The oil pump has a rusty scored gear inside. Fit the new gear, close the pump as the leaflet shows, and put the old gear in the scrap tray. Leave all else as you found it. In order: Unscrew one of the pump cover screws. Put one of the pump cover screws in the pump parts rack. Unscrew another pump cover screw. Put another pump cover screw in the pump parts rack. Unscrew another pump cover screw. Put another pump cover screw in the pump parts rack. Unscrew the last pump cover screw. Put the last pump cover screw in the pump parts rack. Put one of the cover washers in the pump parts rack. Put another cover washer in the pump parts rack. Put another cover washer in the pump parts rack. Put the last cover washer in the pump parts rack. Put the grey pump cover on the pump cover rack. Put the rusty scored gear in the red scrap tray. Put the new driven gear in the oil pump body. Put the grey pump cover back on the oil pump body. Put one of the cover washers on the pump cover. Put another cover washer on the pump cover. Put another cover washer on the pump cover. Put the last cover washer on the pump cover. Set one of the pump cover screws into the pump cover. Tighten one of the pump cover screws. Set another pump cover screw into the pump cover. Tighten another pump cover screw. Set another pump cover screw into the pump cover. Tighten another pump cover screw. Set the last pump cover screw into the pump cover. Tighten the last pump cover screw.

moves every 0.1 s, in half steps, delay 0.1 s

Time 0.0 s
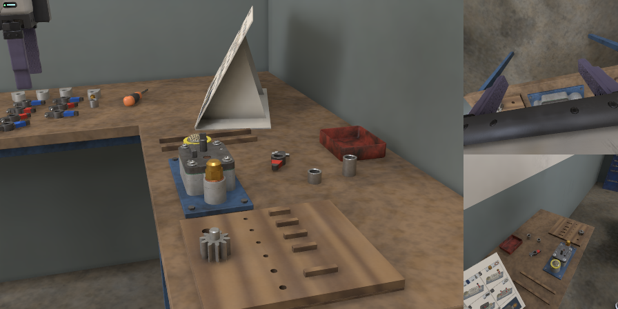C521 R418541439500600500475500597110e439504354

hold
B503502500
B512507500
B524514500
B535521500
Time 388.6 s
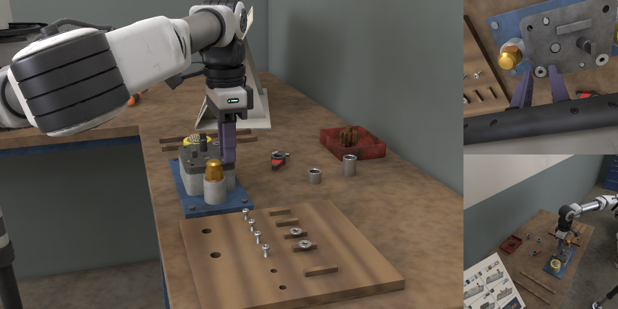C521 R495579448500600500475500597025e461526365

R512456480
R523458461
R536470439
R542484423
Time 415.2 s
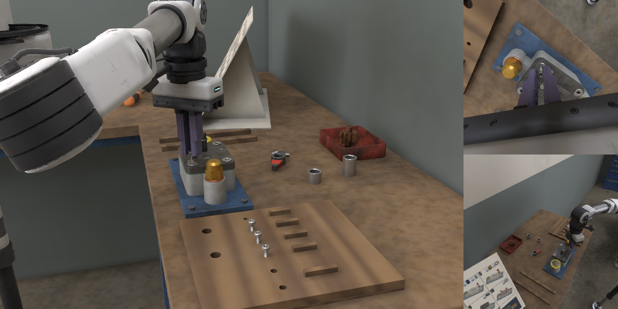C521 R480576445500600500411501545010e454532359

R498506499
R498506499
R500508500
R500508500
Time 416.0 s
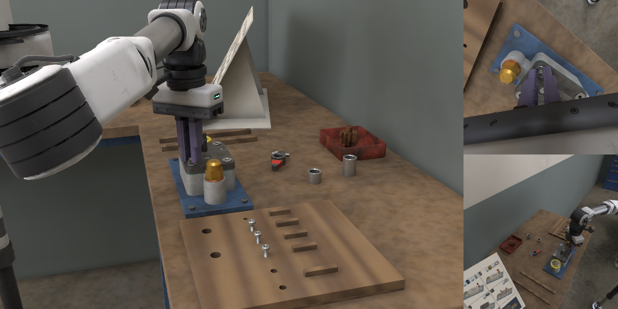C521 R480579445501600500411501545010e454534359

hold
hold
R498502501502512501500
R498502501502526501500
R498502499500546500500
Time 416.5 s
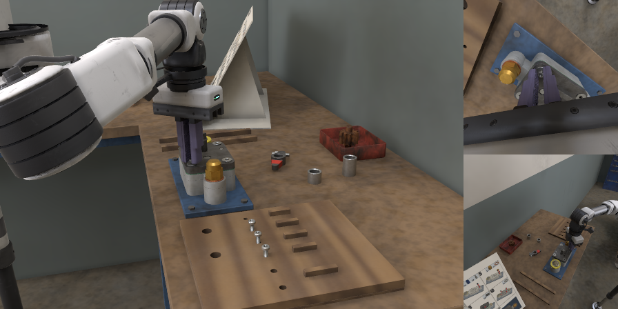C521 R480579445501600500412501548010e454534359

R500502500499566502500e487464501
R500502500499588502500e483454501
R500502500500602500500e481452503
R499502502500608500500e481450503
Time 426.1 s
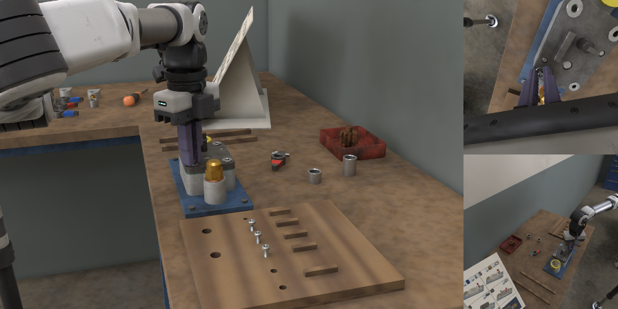C521 R479580445500600500576500565010e447516361

R500500500500608500500e502506499
R500500500500610500500e498498499
R500500500500608500500e500502500
R501500498500608500500e498494499
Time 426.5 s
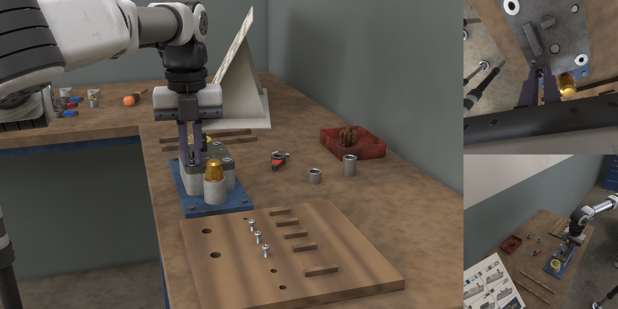C521 R479580445500600500600500501010e448516360

R498500499500608500500e500500500
R498500499500608500500e502506499
R498500499500608500500e500502500
R498500499500608500500e500500500
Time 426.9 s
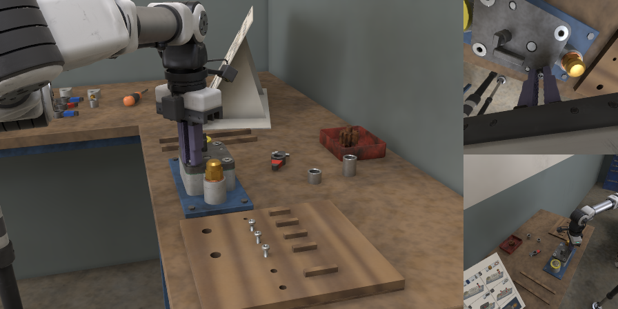C521 R479580445500600500564500423010e447516360

R498500499500608500500e499496502
R498500499499608502500e501500502
R498500499499610502500e499496502
R500500500500610500500e504508499
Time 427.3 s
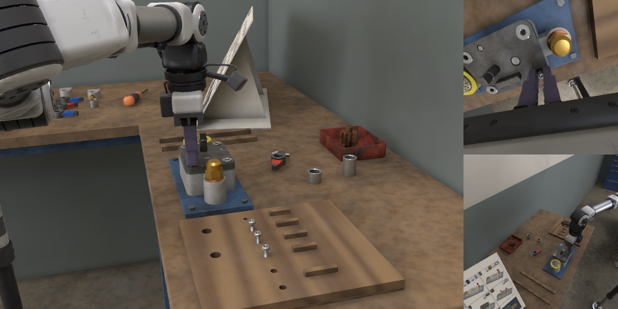C521 R479580445500600500500500400010e447516360

R498500501500608500500e499496502
R498500501500606500500e502504501
R498500501500598500500e498496501
R499500502502584501500e493482504
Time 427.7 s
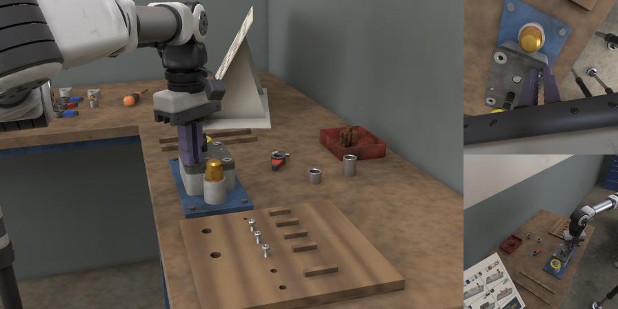C521 R480580445501600500423500437010e447516361

R498500501502562501500e490474506
R498500501500540500500e493480504
R498500501500520500500e495490503
hold
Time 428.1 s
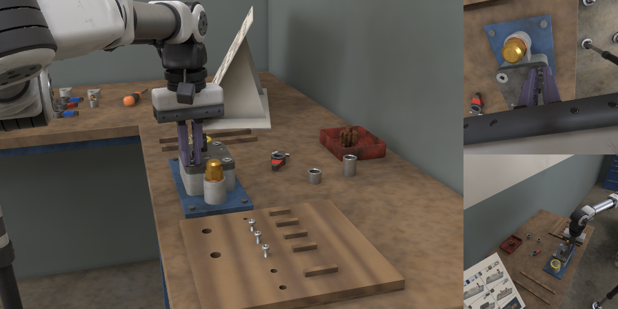C521 R480580445501600499404501472010e446512361

hold
R498500501501500502515
R498500501501500502508
R498500501500498500500
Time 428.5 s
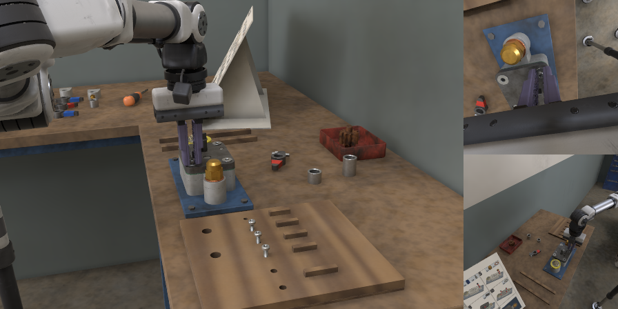C521 R480580445500600500403500474010e446512361

R498500501500498500500
hold
hold
R502500501500498500500
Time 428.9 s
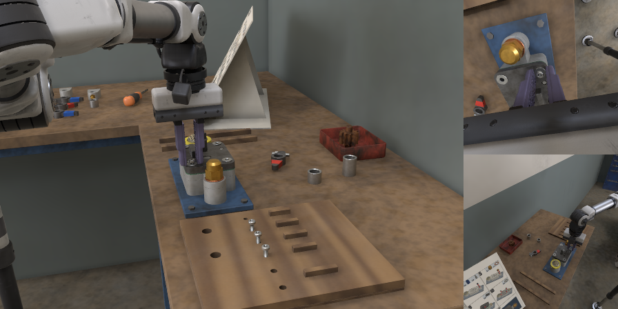C521 R479580445500600500403500474018e446512361

R502500501500488500500
R500500500500474500500
R500500500500454500500
R500500500500434500500
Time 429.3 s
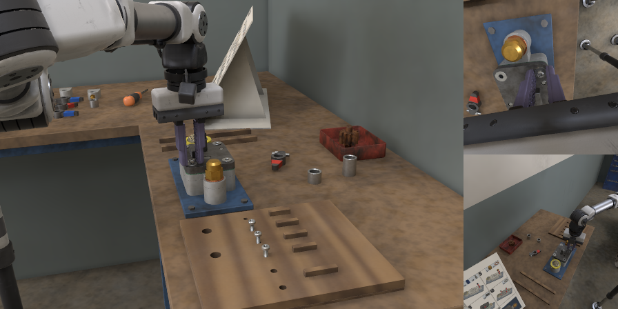C521 R479580445500600500410500456018e447514361

R500500500500414500500
R500500500500400500500
R499500502500392500500e522556494
R500500500500390500500e524556496
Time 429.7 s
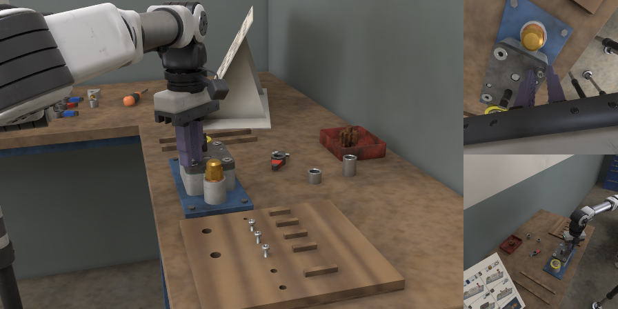C521 R479580445500600500450500413018e449521360

R500500500500392500500e521552498
R500500500500392500500e518548501
R500502500500392500500
R500500500500392500500e506514502
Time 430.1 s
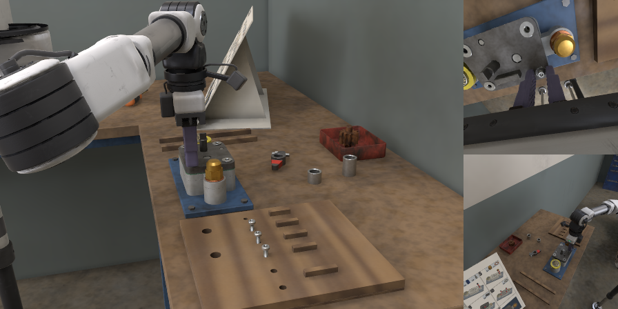C521 R479580445500600500527500404018e454532359

R500498500500392500500e504502501
R500500500500392500500e500498500
R500502500500392500500e500502500
R501500498500392500500e496494499
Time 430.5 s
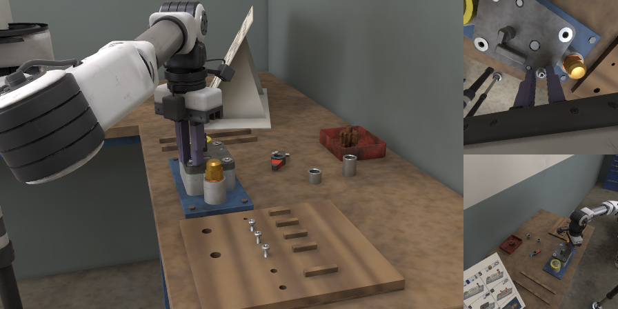C521 R479580445500600500587500452018e455535359

R500498500500392500500e498496499
R501500498500392500500e500506500
R501500498500392500500e498500499
R500500500500392500500e502508499
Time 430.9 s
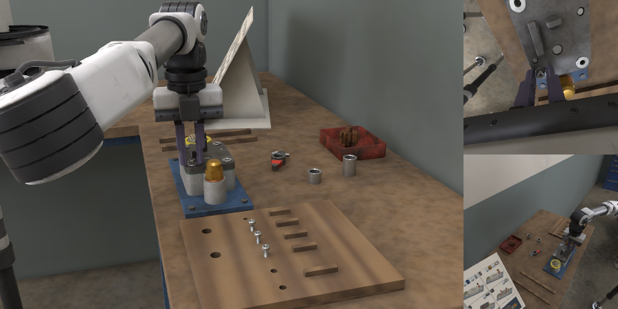C521 R479580445500600500596500528018e455535359

R500500500500392500500e500496500
R500500500500390500500e502502501
R500500500500392500500e496490499
R499502502500392500500e502502501
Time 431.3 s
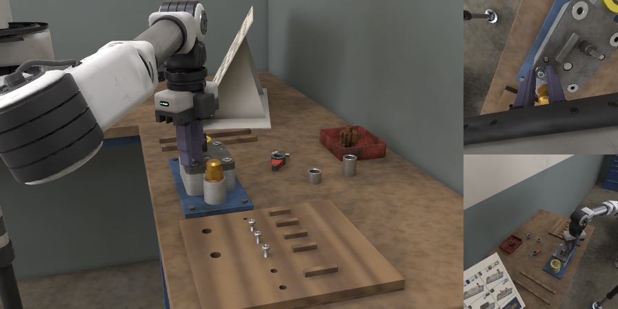C521 R479580444500600500547500588018e455535359

R500500500500392500500e499498502
R500500500500392500500e500502500
R500500500500392500500e502508501
R500500500500392500500e500498500
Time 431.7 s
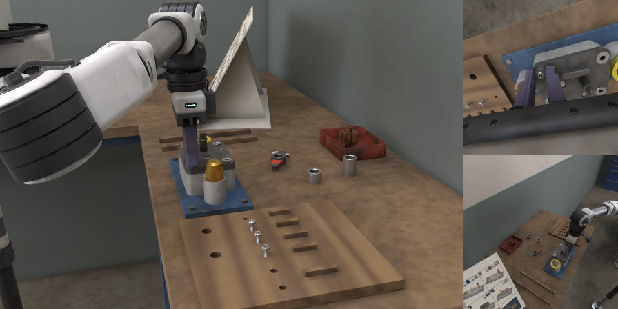C521 R479580445500600500471500596018e454535359

R500500500500402500500e502504501
R500500500500416500500e508518502
R500502500500438500500
R500500500500460500500
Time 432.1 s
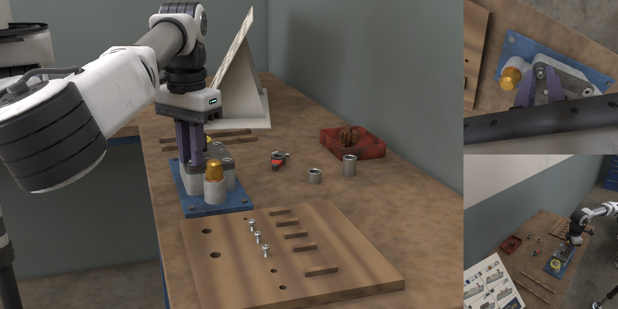C521 R480580445500600500415500553018e456538359

R500500500498480499500
hold
hold
R500500500500500500500
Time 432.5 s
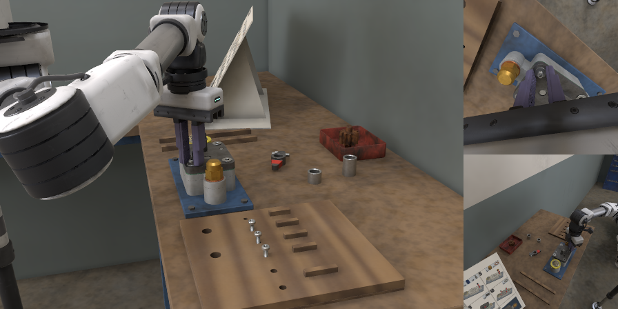C521 R480580445500600499411501545018e457539359

hold
R500500500500500500482
hold
hold
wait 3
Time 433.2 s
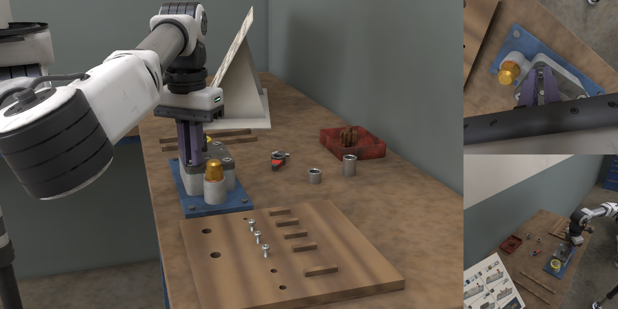C521 R480580445500600499411501545010e457539359

hold
hold
R500500500502502501500
R500500500502510501500
R500500500500524500500
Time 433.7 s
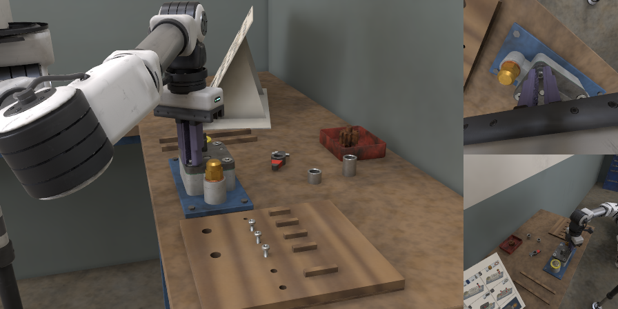C521 R480580445500600500411500545010e456539359

R498500499500546500500
R498500499500568500500
R498500499500586500500
R498500499499600502500e484452500
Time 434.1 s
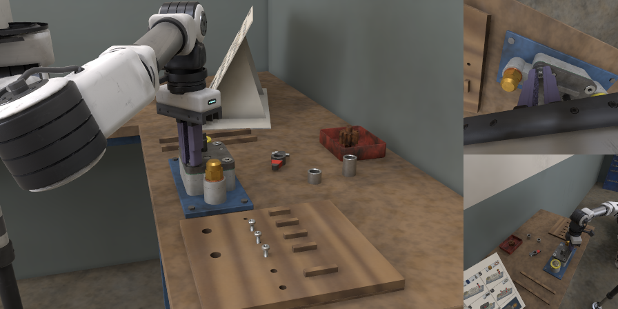C521 R480580445501600500435500576010e454534359

R498500499499608502500e481446501
R498500499500610500500e479448502
R498500499500608500500e480448505
R498498499500608500500e479446507
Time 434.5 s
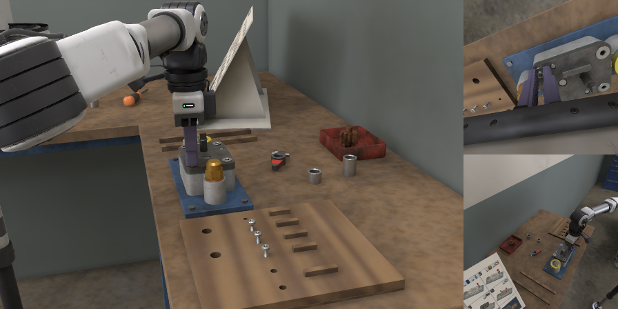C521 R480580445500600500508500600010e450523359

R500498500500608500500e479446509
R500500500500608500500e488470505
R500500500500610500500e495486503
R500500500500610500500e502506499
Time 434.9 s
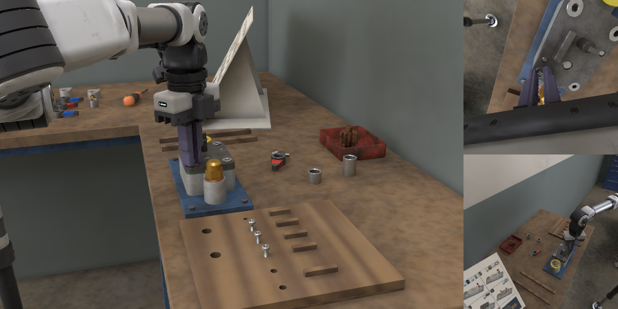C521 R479580445500600500569500572010e448516360

R500498500500608500500e498498499
R500498500500608500500e500502500
R500498500500608500500e498490501
R500498500500608500500e500500500
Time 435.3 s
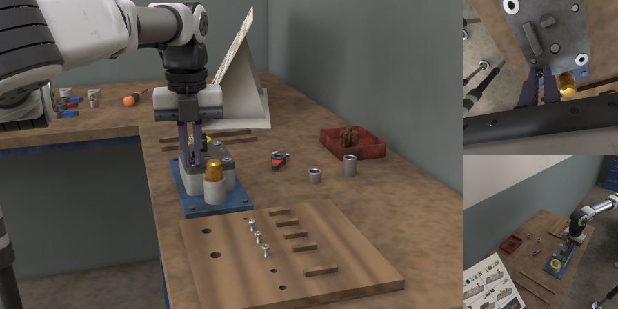C521 R479580445500600500600500501010e447516360

R499498502500610500500e500500500
R499498502500610500500e502508499
R499498502500608500500e500496500
R500500500500608500500e502500501
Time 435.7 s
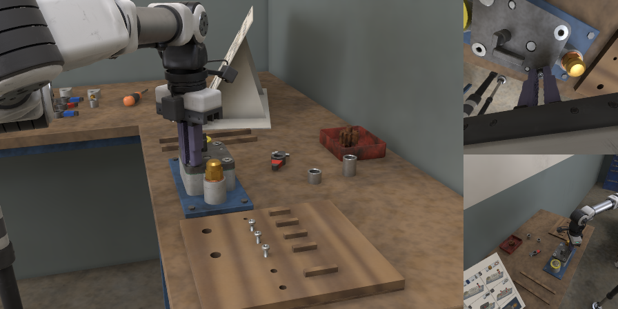C521 R479580445500600500571500429010e447516360

R500500500500608500500e498492501
R500500500500608500500e500500500
R500500500500608500500e502508499
R499500502500608500500e502502501
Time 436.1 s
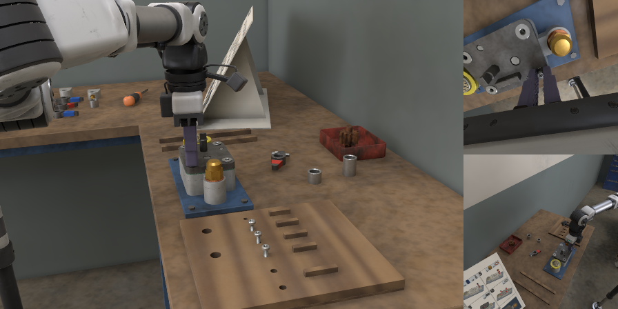C521 R479580445500600500500500400010e447516360

R500500500500610500500e502500501
R500500500500608500500e500496500
R500500500500598500500e498496501
R500500500500584500500e501506498
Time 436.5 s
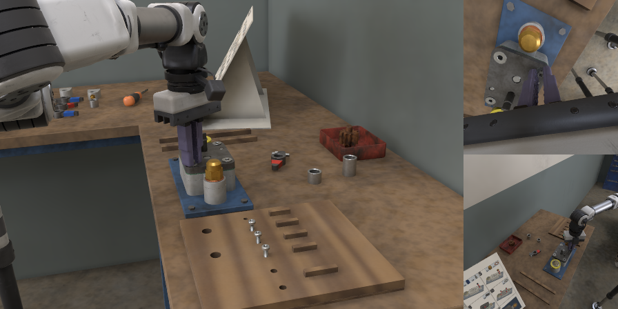C521 R480580445500600500423500436010e447516360

R500500500500562500500e501504498
R500500500500542500500
R500500500500522500500
hold
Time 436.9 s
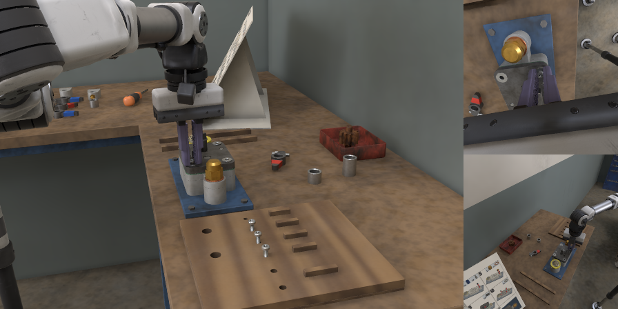C521 R480580445500600500404500470010e447516361

hold
R500500500500500500514
R500500500500500500508
hold
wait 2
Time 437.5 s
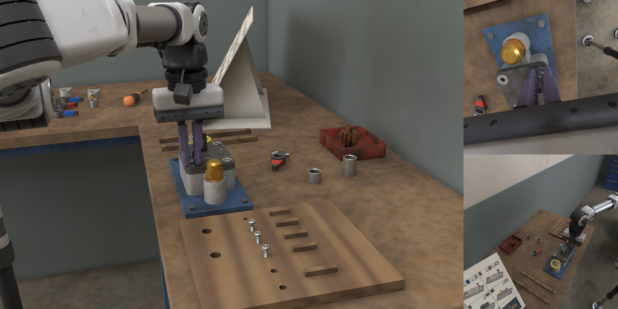C521 R480580445500600500404500474018e447515361

hold
R500500500500498500500
R498500499500488500500
R498500499500476500500
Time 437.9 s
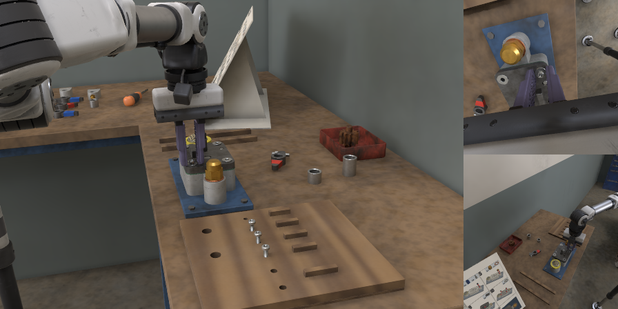C521 R480580445500600500404500472018e447516360

R500500500500454500500
R502500501500434500500
R499500502500414500500e520546495
R500500500500400500500
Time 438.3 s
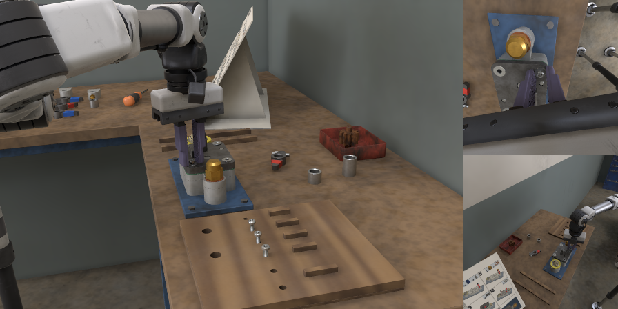C521 R479580445500600500421500438018e450522359

R500500500500392500500
R500500500500392500500
R500500500500392500500
R502500501500392500500
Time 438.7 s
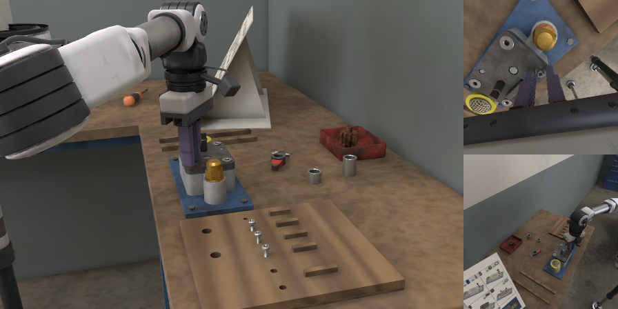C521 R479580445500600500478500402018e453530359

R502500501500392500500e506512502
R500500500500392500500e504508501
R498500499500392500500e498494499
R500502500500392500500e502502501
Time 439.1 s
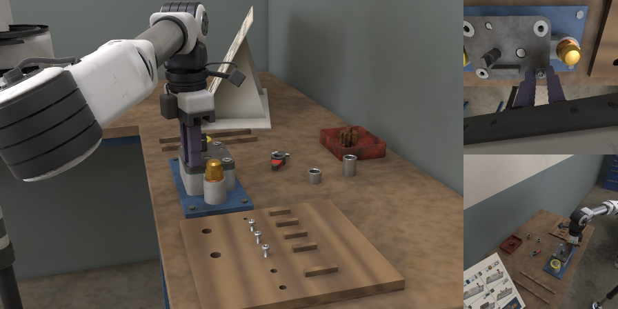C521 R479580445500600500562500421018e455535359

R500500500500392500500e500498500
R500500500500390500500e500502500
R500500500500392500500e504508501
R500500500500392500500e500500500
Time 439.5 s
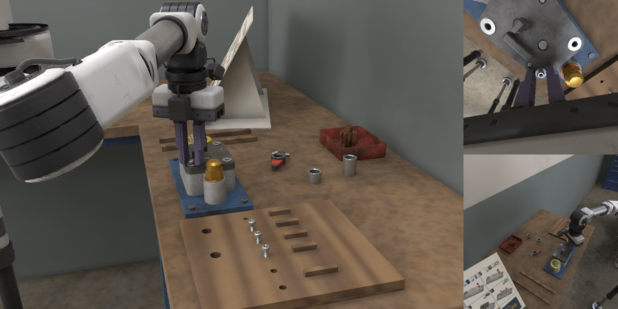C521 R479580445500600500599500489018e455535359

R500500500500392500500e498498499
R500502500500392500500e496492499
R500500500500392500500e502506501
R500500500500392500500e498496499
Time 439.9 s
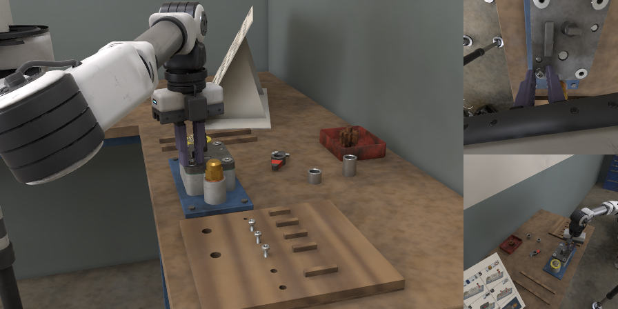C521 R479580445500600500584500555018e455535359

R500502500500390500500e500504500
R500500500500390500500e500498500
R500500500500392500500e502502501
R500500500500392500500e502506501
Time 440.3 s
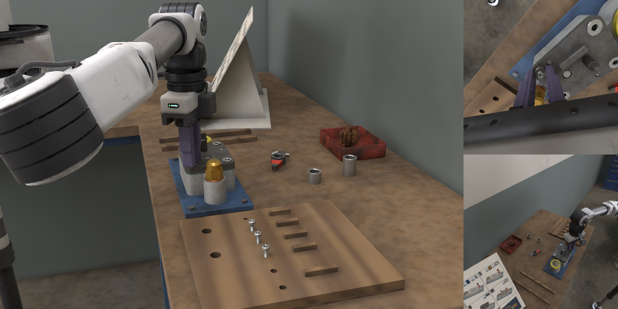C521 R479580445500600500519500598018e455535359

R498500499499392502500e500500500
R500500500500394500500e503508503
R500500500500402500500e510524503
R500500500500416500500
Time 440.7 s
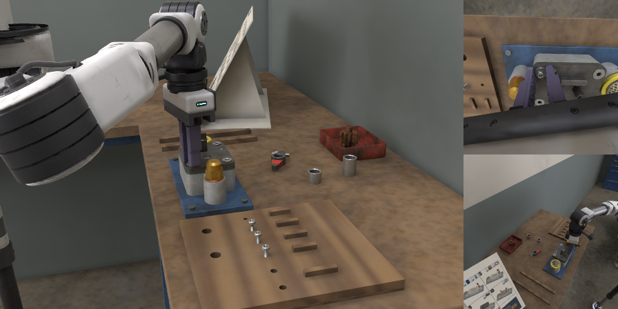C521 R480580445500600500444500583018e455536359

R500500500500438500500
R500500500500460500500
R500500500500480500500
R500500500
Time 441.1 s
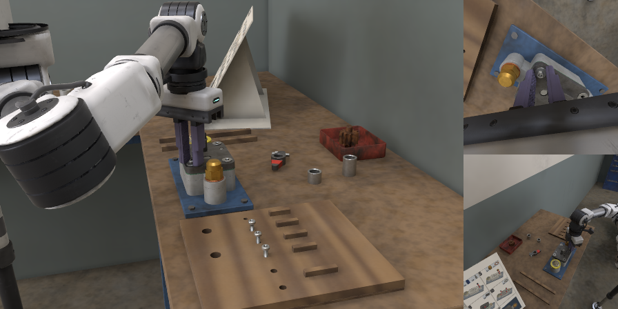C521 R480580445500600500412500548018e457542360

hold
R500500500498500499500
hold
R500500500500500500500
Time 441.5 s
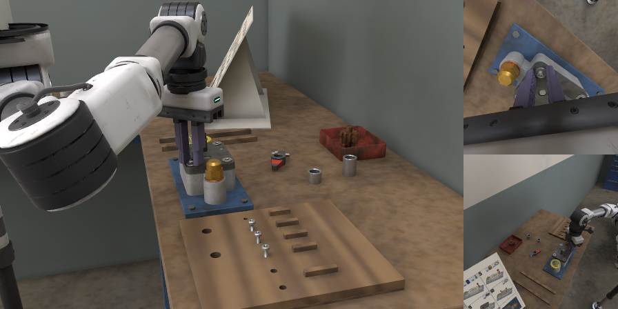C521 R480580445500600500411500545018e457542360

R500500500500500500482
hold
hold
hold
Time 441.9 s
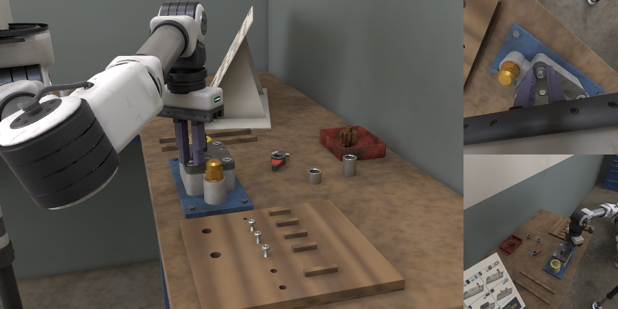C521 R480580445500600499411500545018e457542360

R498500499
hold
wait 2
R498500499500502500500
R498500499500512500500
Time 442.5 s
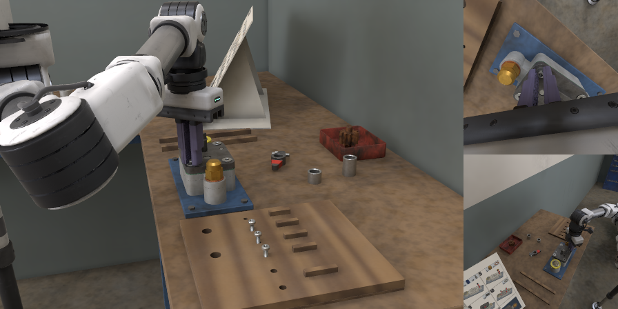C521 R480580445500600499411501545010e457542360

R498500499500524500500
R498500499500546500500
R498500499500566500500
R498500499500588500500
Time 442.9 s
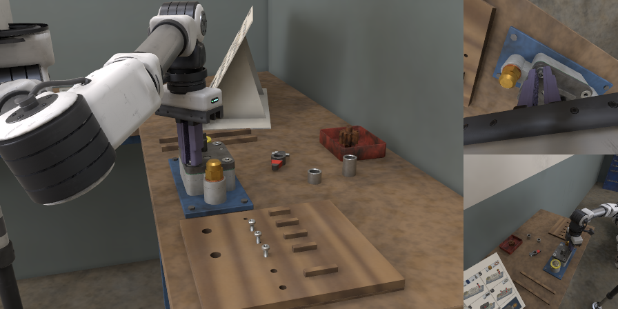C521 R480580445501600500424501565010e456538359

R498500499502602501500e480452497
R498500499502608501500e478448498
R498500499499610502500
R498500499499610502500
